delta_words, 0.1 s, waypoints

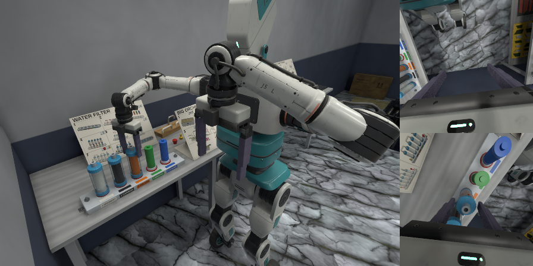R -332 546 824, 0 100 0, 91 0 -42, 71. L 44 330 446, 0 100 0, 67 0 -75, 128. Base. Camera 1516, -1 48 88, 100 2 0

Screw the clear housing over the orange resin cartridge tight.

R right 0 tipaway 0 close 6 L right 0
